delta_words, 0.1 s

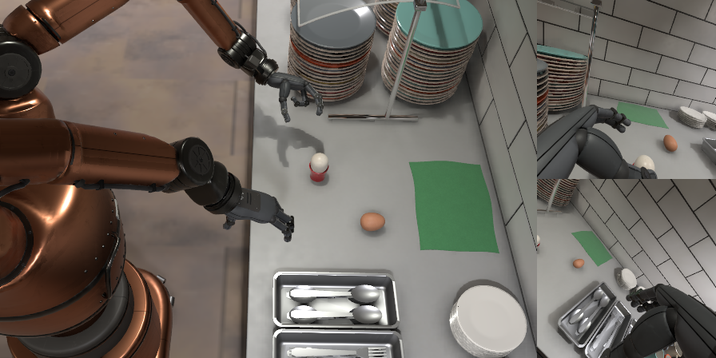R -4 830 466, 0 100 0, 100 0 -1, 81, tips 13 -10 103, 18 89 104, 3 90 105, -11 90 102. L 98 990 850, 27 44 -85, -95 1 -30, 64, tips 13 -1 104, 20 -77 105, 5 -77 105, -8 -33 55. Camera 1151, 2 83 56, 100 -2 0

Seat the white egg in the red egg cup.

done
